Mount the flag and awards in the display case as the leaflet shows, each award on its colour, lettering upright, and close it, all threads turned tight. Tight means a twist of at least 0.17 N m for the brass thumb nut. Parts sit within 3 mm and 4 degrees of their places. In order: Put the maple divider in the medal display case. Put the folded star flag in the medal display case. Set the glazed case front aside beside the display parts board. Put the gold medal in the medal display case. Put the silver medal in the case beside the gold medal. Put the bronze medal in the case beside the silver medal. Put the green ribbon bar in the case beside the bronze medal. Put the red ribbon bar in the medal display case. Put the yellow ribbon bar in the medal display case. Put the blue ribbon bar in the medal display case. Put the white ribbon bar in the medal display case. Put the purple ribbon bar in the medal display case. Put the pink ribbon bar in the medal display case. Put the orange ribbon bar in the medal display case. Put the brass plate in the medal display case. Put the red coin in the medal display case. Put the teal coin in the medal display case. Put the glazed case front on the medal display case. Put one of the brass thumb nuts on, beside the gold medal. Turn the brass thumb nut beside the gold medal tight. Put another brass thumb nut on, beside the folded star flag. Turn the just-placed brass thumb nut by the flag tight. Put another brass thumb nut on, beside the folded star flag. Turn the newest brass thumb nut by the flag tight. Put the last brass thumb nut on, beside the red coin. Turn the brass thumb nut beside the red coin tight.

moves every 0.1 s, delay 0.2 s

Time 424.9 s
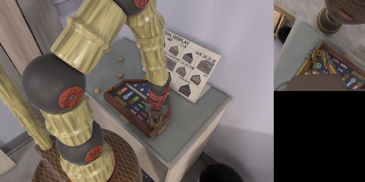C548 R519701377500600500401500514022e491536348

hold
hold
R500497498
R500489498
R500478497
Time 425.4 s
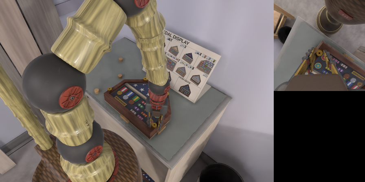C548 R519701377500600500401500514033e491536348

R498465496
R496456493500501500540
R493451491500501500540
R492453490500500500540
R493462492500500500540
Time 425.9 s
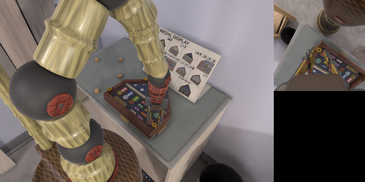C548 R518686375500600500401500514033e483528340

R496474496500500501540
R499487498499500501540
R501495500499500501540
R500499499499500501540
R500499498500500500540
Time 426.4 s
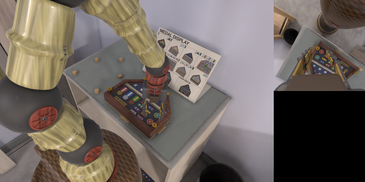C548 R515673373500600500401500514059e471521327

R499498497501500500540
R499498498501500500540
R500499499500500500540
R501499499500500500533
hold
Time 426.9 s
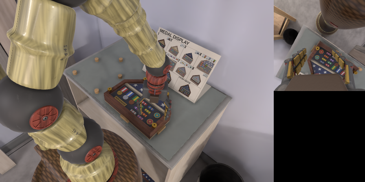C548 R515673373500600500401500514099e471521327

R500498499500500500500
hold
hold
hold
hold
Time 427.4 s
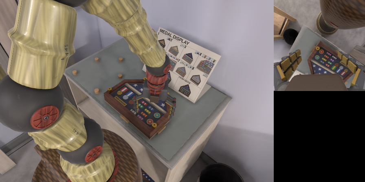C548 R515672373500600500401500514132e471521327

R500500499
R500501499
hold
hold
hold
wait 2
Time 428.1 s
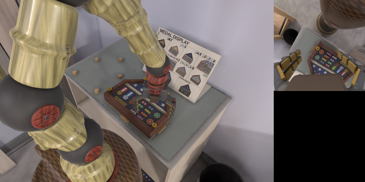C548 R515673373500600500401500514132e472521328

hold
hold
hold
hold
hold
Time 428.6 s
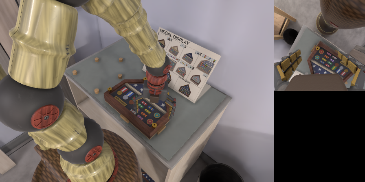C548 R515673373500600500401500514132e472521328

hold
hold
hold
hold
hold
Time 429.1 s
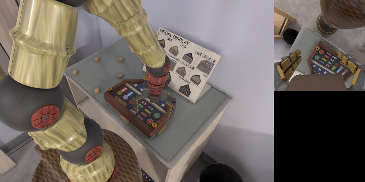C548 R515673373500600500401500514132e472521328

done
